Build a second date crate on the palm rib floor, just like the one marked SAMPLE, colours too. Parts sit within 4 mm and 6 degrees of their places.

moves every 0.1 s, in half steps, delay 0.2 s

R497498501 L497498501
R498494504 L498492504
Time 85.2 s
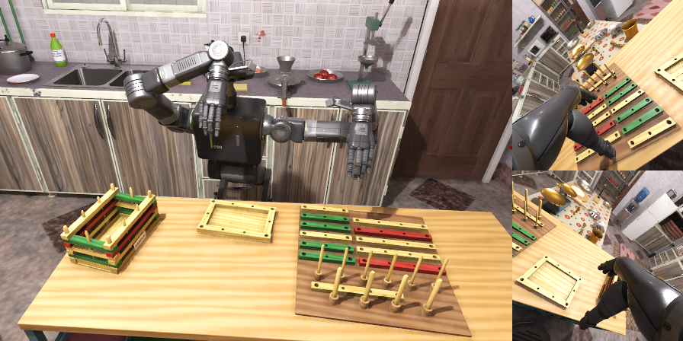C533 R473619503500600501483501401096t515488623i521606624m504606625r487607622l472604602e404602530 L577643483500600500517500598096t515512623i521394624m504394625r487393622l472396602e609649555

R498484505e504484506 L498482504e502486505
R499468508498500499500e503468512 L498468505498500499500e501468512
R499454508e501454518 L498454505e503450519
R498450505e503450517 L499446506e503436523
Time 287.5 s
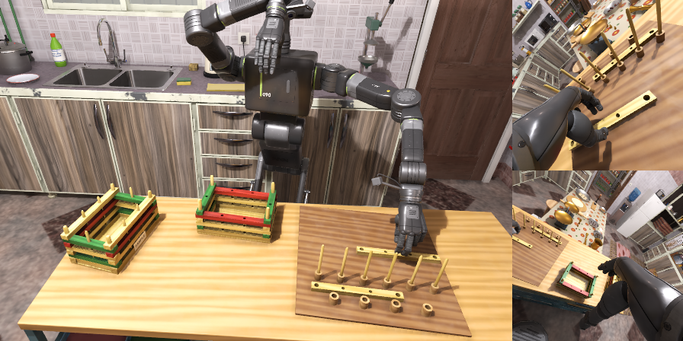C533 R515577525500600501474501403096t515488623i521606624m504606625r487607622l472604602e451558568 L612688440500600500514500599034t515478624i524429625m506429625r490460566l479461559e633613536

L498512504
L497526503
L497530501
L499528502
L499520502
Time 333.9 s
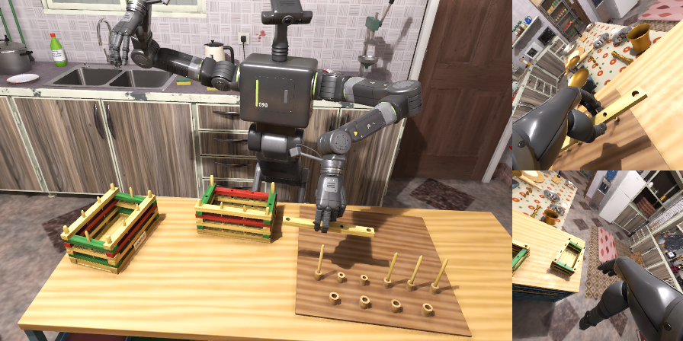C533 R401577541501600501461501408096t515488623i521606624m504606625r487607622l472604602e390589607 L544658432500600499515501599018t515468624i524436625m506436625r490459556l478459551e614593499

L410500604500502500500e449486482
L409502606500502500500e435484480
L410502604e424486479
L410500604502502501500e414484482
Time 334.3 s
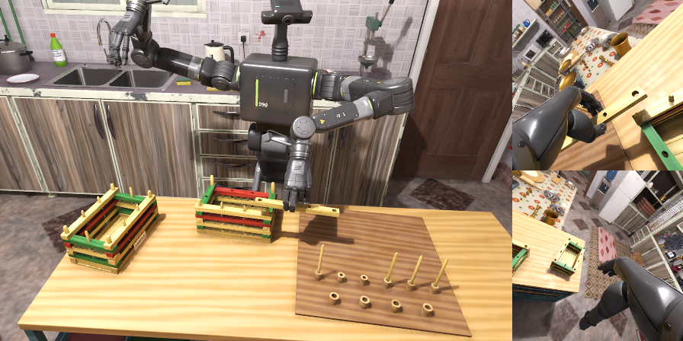C533 R401577541501600500461501408096t515488623i521606624m504606625r487607622l472604602e390589607 L525658453499600499516501599017t515468624i524436625m506436625r490457556l478459551e607590496

L410500604
L410500604500502500500
L410500609501504498500
L412500605e381494502
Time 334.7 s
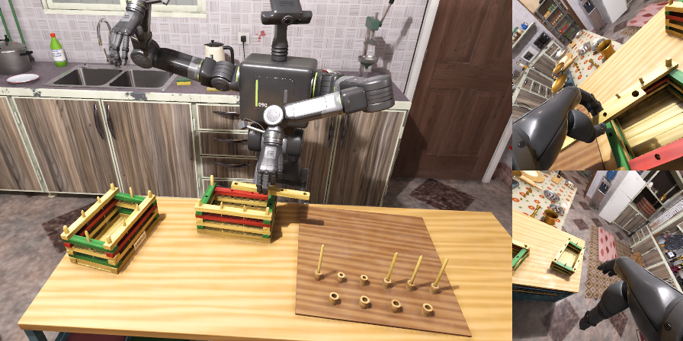C533 R400577541501600500461501408096t515488623i521606624m504606625r487607622l472604602e390589607 L506659475499600499517501599017t515468624i524436625m506436625r490457556l478459551e590587493

L423504595e389494510
L441508570
L466508542
L486504516
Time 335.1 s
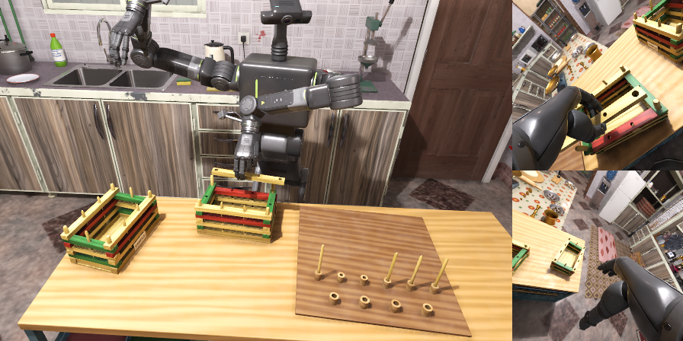C533 R400577542501600500461501408096t515488623i521606624m504606625r487607622l472604602e390589607 L489659495500600499519501598017t515468624i524436625m506436625r490457556l478459551e567586493

hold
hold
hold
L500504500497500492500
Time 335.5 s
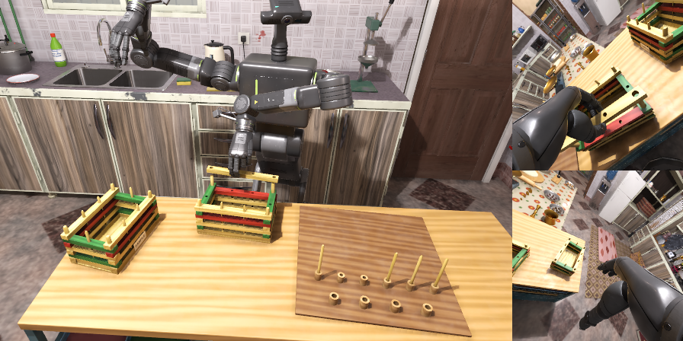C533 R401577541501600500461501408096t515488623i521606624m504606625r487607622l472604602e390589607 L486661498500600499519501598017t515468624i524436625m506436625r490457556l478459551e560587493

L498508499496500485500
L498508499498500486500
L500504500499500493500
L503502499
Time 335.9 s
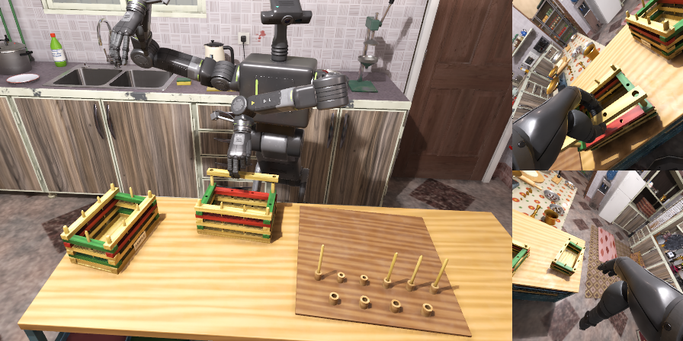C533 R401577542501600500461501408096t515488623i521606624m504606625r487607622l472604602e390589607 L486662498507600498519501598017t515468624i524436625m506436625r490457556l478459551e557587494

hold
hold
hold
hold
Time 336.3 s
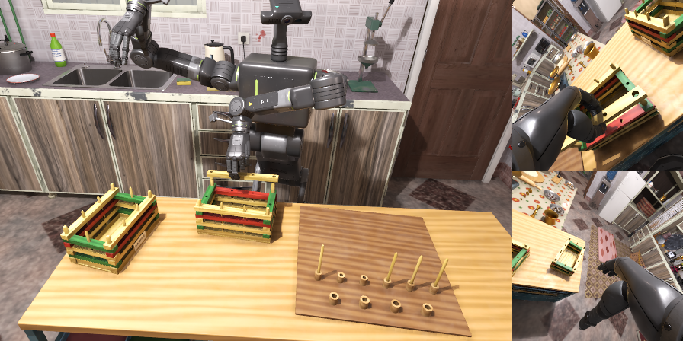C533 R401577541501600500461501408096t515488623i521606624m504606625r487607622l472604602e390589607 L486663498508600497519501598017t515468624i524436625m506436625r490457556l478459551e555588495

hold
L501500503
L504506502
L502510501
L500508500
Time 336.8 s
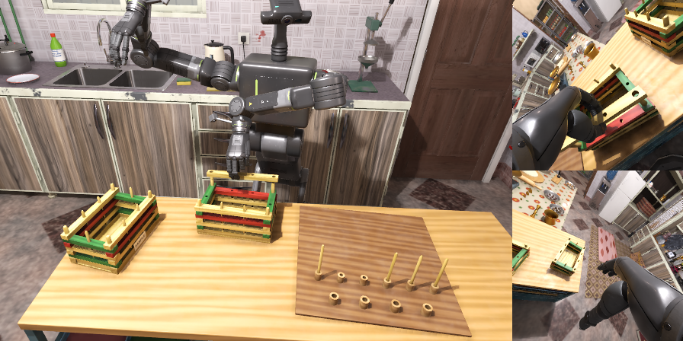C533 R401577541501600500461501408096t515488623i521606624m504606625r487607622l472604602e390589607 L485663498508600497519501598017t515468624i524436625m506436625r490457556l478459551e555588495

L498504499
L500500500
hold
hold
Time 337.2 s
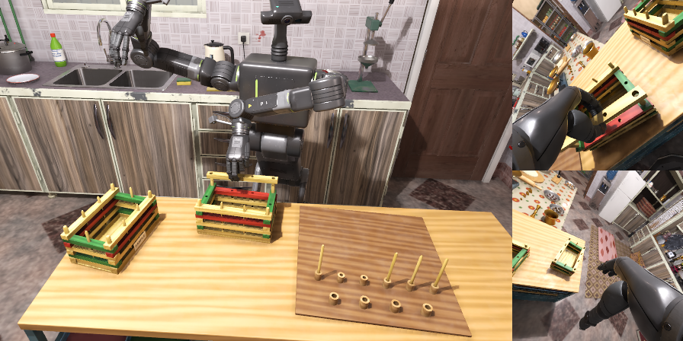C533 R401577541501600500461501408096t515488623i521606624m504606625r487607622l472604602e390589607 L485664498508600497519501598017t515468624i524436625m506436625r490457556l478459551e554589494

L502498501497500501500
L501500503
L503502503500500504500
L504504502501500507500
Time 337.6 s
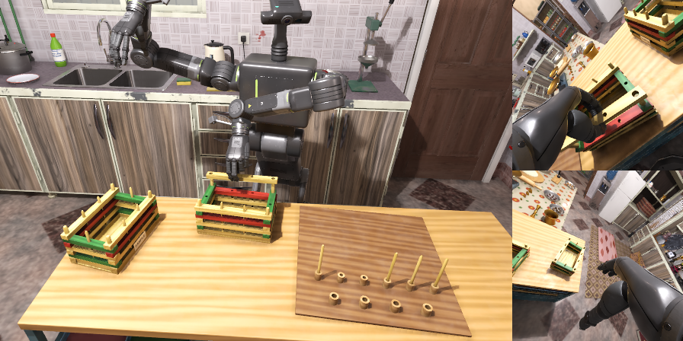C533 R401577541501600500461501408096t515488623i521606624m504606625r487607622l472604602e390589607 L485664498508600496519502598017t515468624i524436625m506436625r490457556l478459551e554589495

L504502500
hold
hold
hold
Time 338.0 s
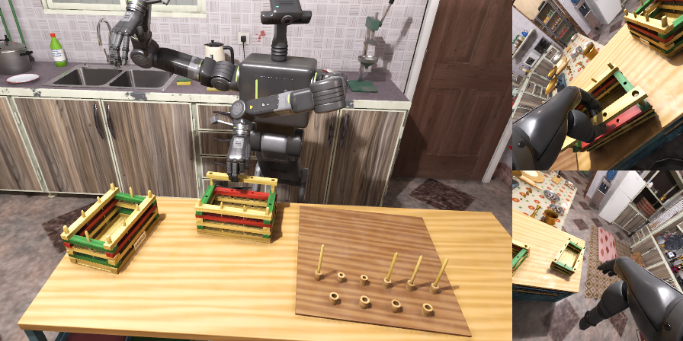C533 R401577541501600500461501408096t515488623i521606624m504606625r487607622l472604602e390589607 L485665498505600497519502598017t515468624i524436625m506436625r490457556l478459551e555590494

L503512499
L505526498502500501500
L507534499e495518498
L505532498e495516498
L503524499e491510500
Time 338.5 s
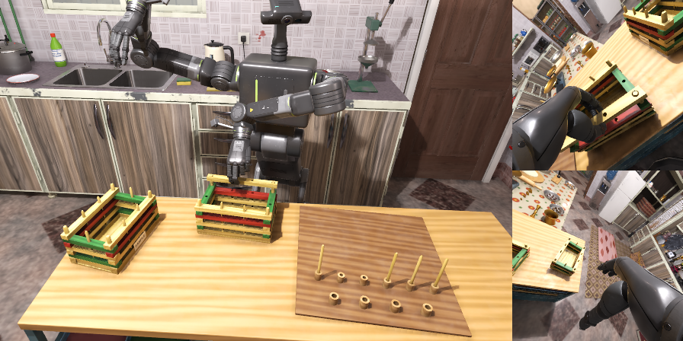C533 R401577542501600500461501408096t515488623i521606624m504606625r487607622l472604602e390589607 L485669498505600497519502598017t515468624i524436625m506436625r490457556l478459551e555592494

L502516501
L502508501
hold
hold
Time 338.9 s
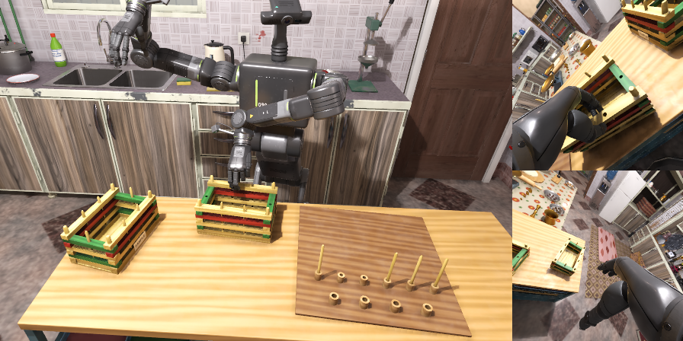C533 R401577541501600500461501408096t515488623i521606624m504606625r487607622l472604602e390589607 L486674498505600497519502598017t515468624i524436625m506436625r490457556l478459551e554594493

Lt500492498i500504499m500505498
Lt500497499i500502499m500502499
Lt500501500i500499500m500499500
Lt500501500i500499500
Lt500501500i500498500m500498500
Lt500502500i500497500m500497500
Lt500507500i500494500m500494500r500501501l500501501
Lr500501502l501503503
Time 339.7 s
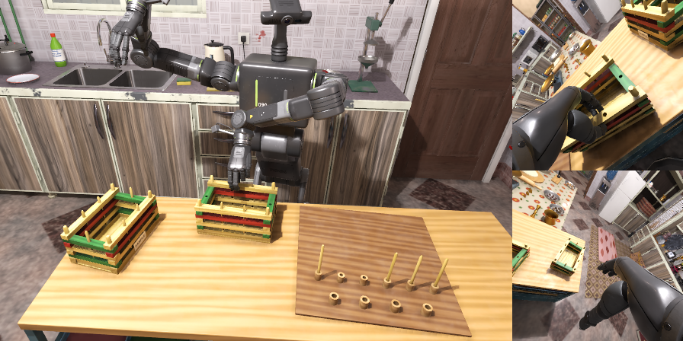C533 R401577542501600500461501408096t515488623i521606624m504606625r487607622l472604602e390589607 L486674498505600497519502598022t515471624i524434625m506434625r490457556l478459551e554594493

Li500497500r500502506l500502505
Lr500501504
L502496501l500500502
L502484501r500502503l500499503
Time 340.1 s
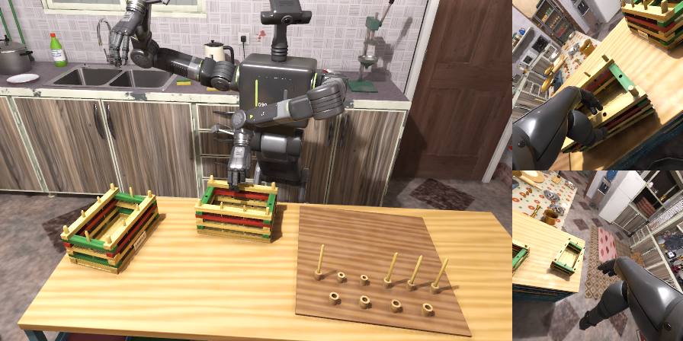C533 R401577541501600500461501408096t515488623i521606624m504606625r487607622l472604602e390589607 L486674498505600497519502598033t515477624i524429625m506429625r490459560l478461555e554594493

L503470499t500496500i500502500m500503500r500501505l501500504
L506450496t501497500i500501500m500501500
L515436487t501493499i499503500m500503499r500499501l501500500
L536434457501502503500t500498500i500503500m500503500r500499501l500500501
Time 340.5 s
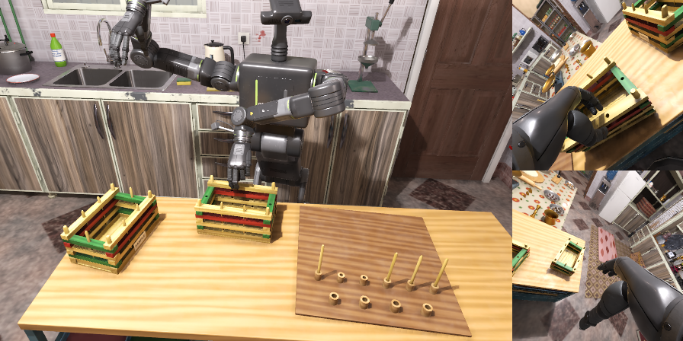C533 R401577541501600500461501408096t515488623i521606624m504606625r487607622l472604602e390589607 L486670498505600497519502598031t515475624i524430625m506430625r490460565l479461559e555593493

L559448426501504503500t500497500i500502500m500502500l500501500e593468493
L577470401501506503500t500501500i500501500l500500501e612482493
L584490395502506501500i500501500m500501500e611500497
L586500394502506501500e609512500
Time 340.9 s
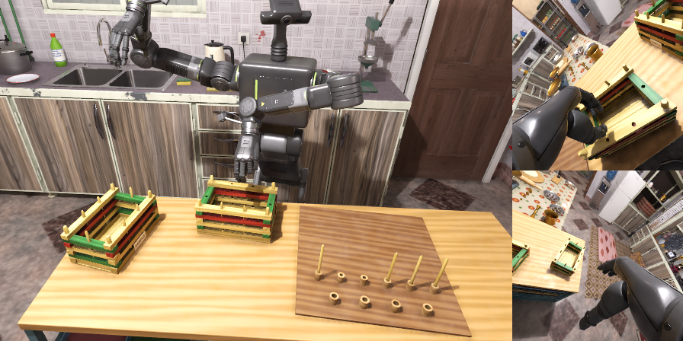C533 R401577542501600500461501408096t515488623i521606624m504606625r487607622l472604602e390589607 L494659487503600498520502598024t515472624i524432625m506432625r490459566l479461559e567586493

L586500394501506503500e604516507
L586500396501506503500e593514513
L588502395e583518515
L587498392499504502500e572516516
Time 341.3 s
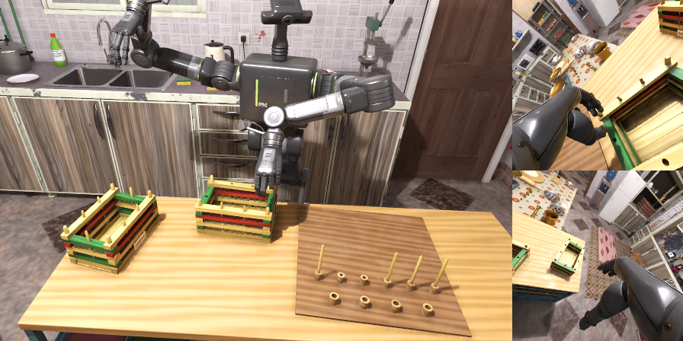C533 R401577541501600500461501408096t515488623i521606624m504606625r487607622l472604602e390589607 L510658466502600499525500597024t515473624i524433625m506433625r490459566l479461560e590587493

L586498389499506502500e561516516
L585500393501506503500e549520513
L586502394501506503500e539522511
L583500397499506502500e527520508
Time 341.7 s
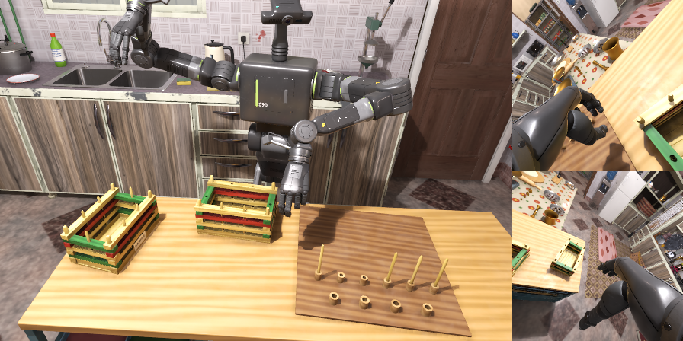C533 R401577541501600500461501408096t515488623i521606624m504606625r487607622l472604602e390589607 L527659444501600500528500596024t515473624i524433625m506433625r490459566l479461560e605591496

L580502402499506502500e516524503
L565504422e507522499
L546508446499502502500e501514498
L523506473e497510497
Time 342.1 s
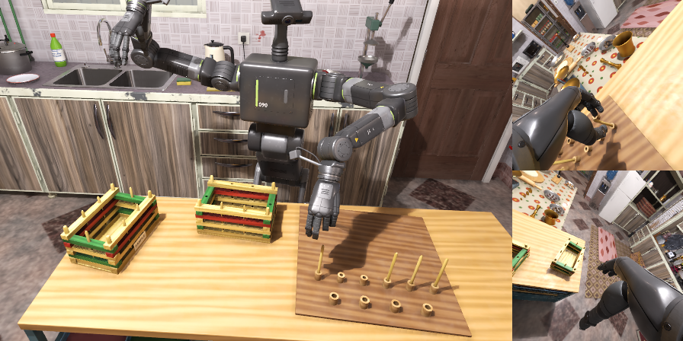C533 R401577541501600500461501408096t515488623i521606624m504606625r487607622l472604602e390589607 L544659423500600501532499595024t515473624i524433625m506433625r490459566l479461560e611595497

Le500504500
L502498501
hold
hold
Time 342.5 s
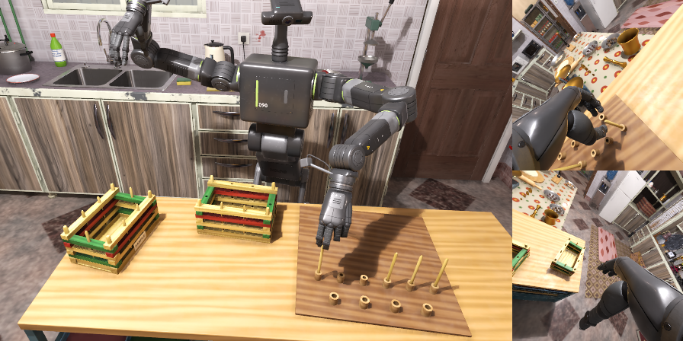C533 R401577541501600501461501408096t515488623i521606624m504606625r487607622l472604602e390590607 L548661418499600501533500595024t515473624i524433625m506433625r490459566l479461560e611598497

L504510502
L504520502
L504528502
L502528501
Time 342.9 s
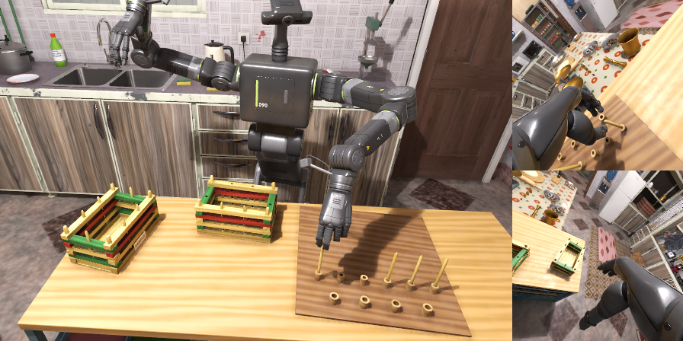C533 R401577541501600500461501408096t515488623i521606624m504606625r487607622l472604602e390589607 L548662418499600500533500595024t515473624i524433625m506433625r490459566l479461560e611598497

L499528502
L499524502
L502514501
L502504501
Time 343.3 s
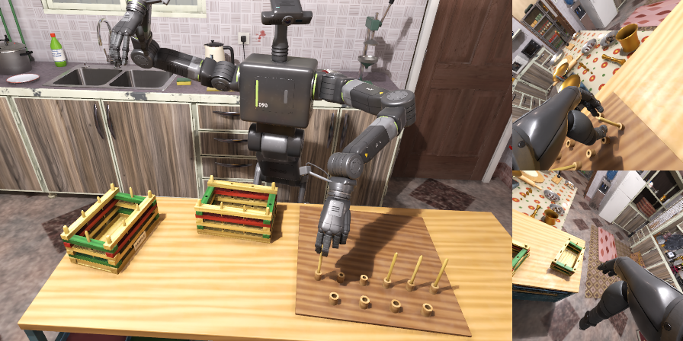C533 R401577541501600500461501408096t515488623i521606624m504606625r487607622l472604602e390589607 L548668418499600500532500595024t515473624i524433625m506433625r490459566l479461560e610600496

hold
Lt500499500i500502500m500502500
Lt500496500i500504500m500504500
Li500505500m500504500
Lt500497500i500505500m500505500
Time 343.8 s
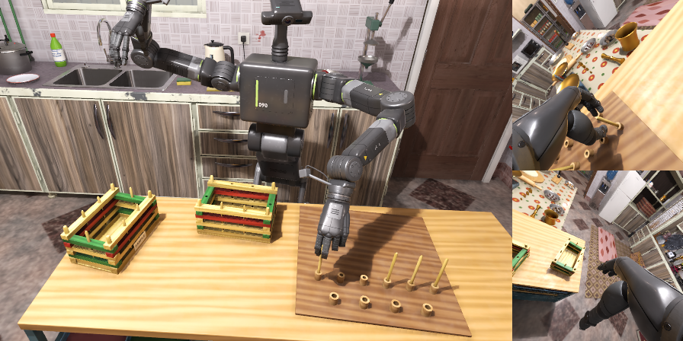C533 R401577541501600500461501408096t515488623i521606624m504606625r487607622l472604602e390589607 L548669418499600500532500595024t515473624i524434625m506434625r490459566l479461560e610601496

Lt500497500i500505500m500505500
Lt500497500i500505500m500505500
Lt500497500i500505500m500505500
Lt500497500i500505500m500505500
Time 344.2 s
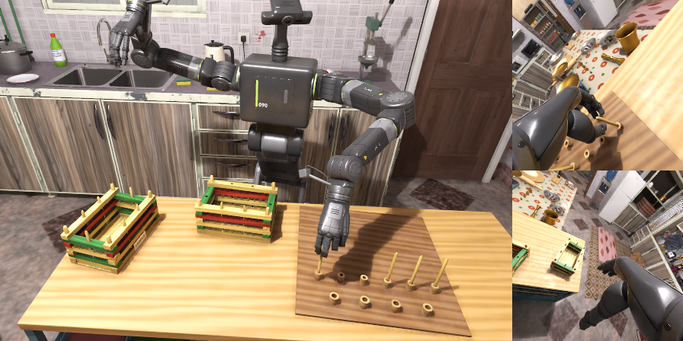C533 R401577541501600500461501408096t515488623i521606624m504606625r487607622l472604602e390589607 L548669418499600500533500595013t515468624i524440625m506440625r490459566l479461560e610601496

Lt499497500i500505500m500505500
Lt499496500i500505500m500505500
Lt500496500
Lt501500500i500501500m500501500
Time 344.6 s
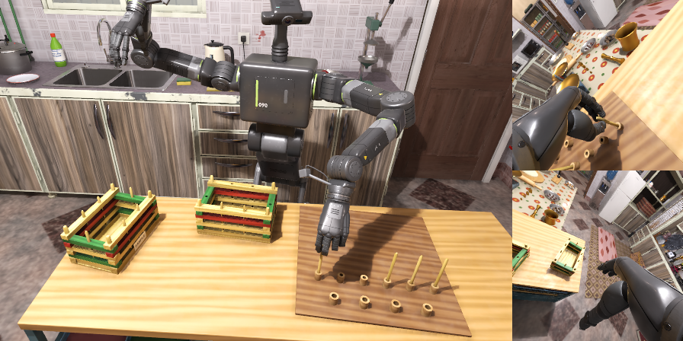C533 R401577541501600500461501408096t515488623i521606624m504606625r487607622l472604602e390589607 L548669418499600500532500595004t515465624i524446626m506446625r490459566l479461560e610601496

Lt500500499i499501499m500500499r500500499l500500499
hold
Lt500497500i500502500m500501500r500500498l500500499
hold
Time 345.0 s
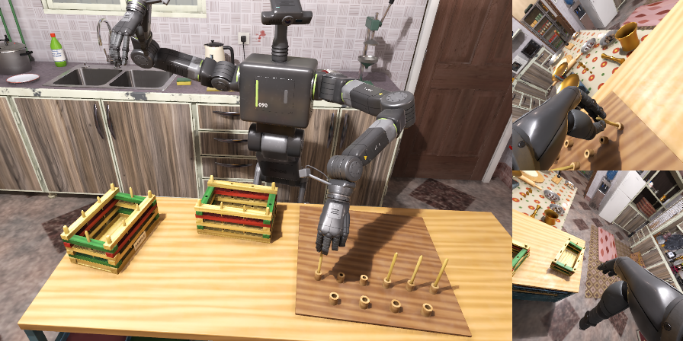C533 R401577541501600500461501408096t515488623i521606624m504606625r487607622l472604602e390589607 L548669418499600500532500595001t515464624i524448626m506448625r490459566l479461560e610601496

Ll501500499
Li499502499m500502499
L502482501
L502450501
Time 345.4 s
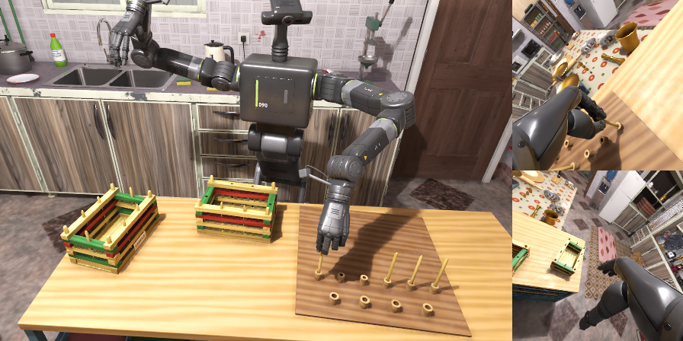C533 R401577541501600500461501408096t515488623i521606624m504606625r487607622l472604602e390589607 L548669418499600500532500595000t515463625i524449626m506448626r490459564l479461559e610601496

L491414509500504500500t500498499e505458509
L474390524500508500500
L447394545500514500500
L421422565500522500500
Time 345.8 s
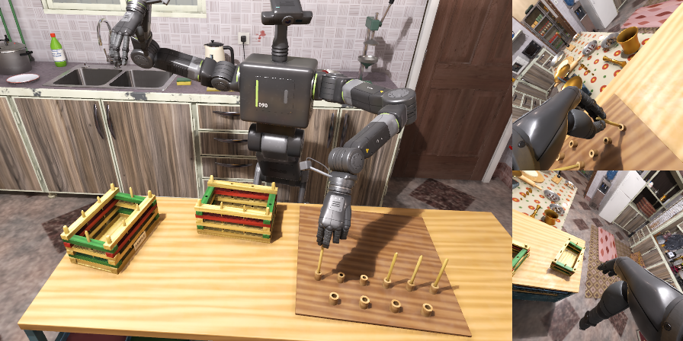C533 R401577541501600501461501408096t515488623i521606624m504606625r487607622l472604602e390589607 L547661419499600500533500594000t515463625i524449626m506449625r490459564l479461558e611598497

L401446581500528500500e477466498
L392454586500530500500e468470494
L390456585500530500500e459470493
L390460585502530501500e451472492
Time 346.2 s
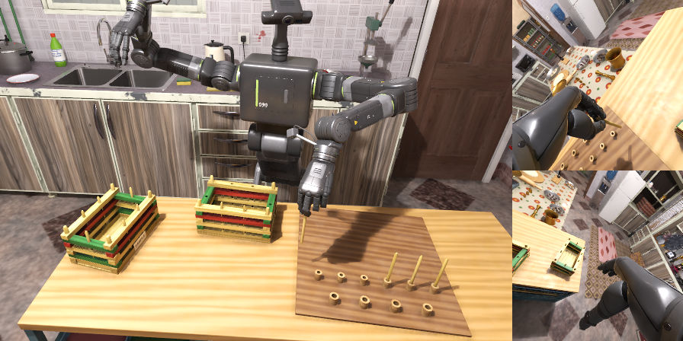C533 R401577541501600500461501408096t515488623i521606624m504606625r487607622l472604602e390589607 L532644430499600500546500589000t515463624i524449626m506449625r490459564l479461558e609589498

L393460584502530501500e447472492
L393460584502530501500e442476492
L394460582499530502500e437474494
L396462583499530502500
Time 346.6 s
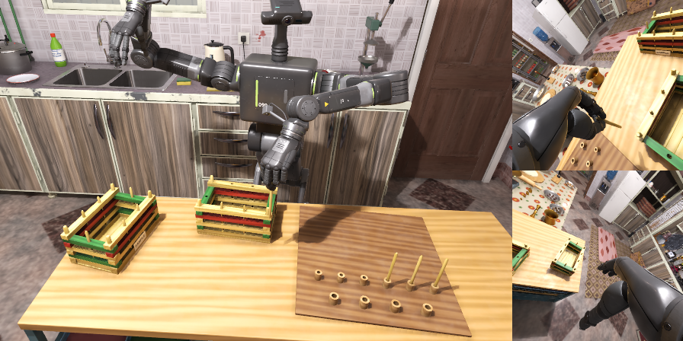C533 R401577541501600501461501408096t515488623i521606624m504606625r487607622l472604602e390589607 L510636448500600500564500577000t515463624i524449626m506449625r490459564l479461558e600583496

L396458583499530502500
L395460585502530501500
L391474587502532501500e412490501
L392498586501536503500e412502501
